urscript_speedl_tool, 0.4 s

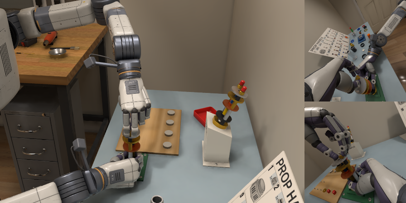R -57 611 744, 15 36 92, 99 -12 -12, 7, tips 22 31 124, 17 63 125, 6 43 72, -10 40 64, -21 39 58. L -59 508 733, 1 100 -2, -21 2 98, 15, tips 15 -32 124, 24 -62 125, 7 -62 125, -10 -41 61, -21 -39 55. Base. Camera 1475, 0 50 87, 100 -1 0

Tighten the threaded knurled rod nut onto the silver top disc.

speedl(in_tool([0.000, 0.000, 0.000, 0.00, 0.00, 0.00]), a=5) # right
rq_move(233) # right
set_thumb([0.000, 0.000, 0.000]) # right
set_index([0.000, 0.000, 0.000]) # right
set_middle([0.000, 0.000, 0.000]) # right
set_ring([0.000, 0.000, 0.000]) # right
set_little([0.000, 0.000, 0.000]) # right
speedl(in_tool([0.002, 0.000, 0.001, 0.00, -0.03, -1.43]), a=5) # left
rq_move(212) # left
set_thumb([0.000, 0.003, 0.000]) # left
set_index([0.000, 0.000, 0.000]) # left
set_middle([0.000, 0.000, 0.000]) # left
set_ring([0.000, 0.000, 0.003]) # left
set_little([0.000, 0.001, 0.003]) # left
set_base([0.000, 0.000, 0.000])
